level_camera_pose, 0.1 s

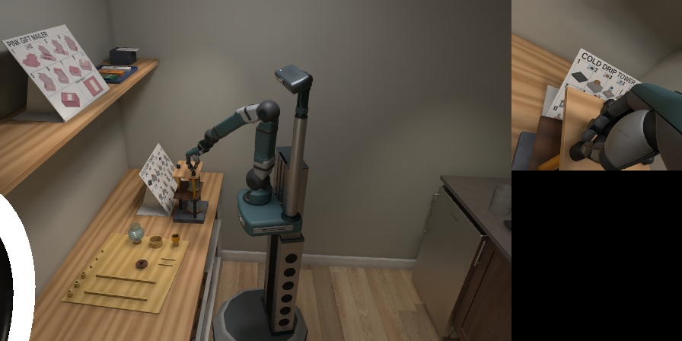R -285 920 1741, 0 100 0, -85 0 52, 0, tips 15 42 123, 23 54 125, 6 54 124. Base. Camera 1252, 2 47 88, 100 -4 0
R429730685500600500415500552000t500500500i500500500m500500500 B500500500

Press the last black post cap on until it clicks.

R429731685500600500415500553004t499496501i501502501m500503501
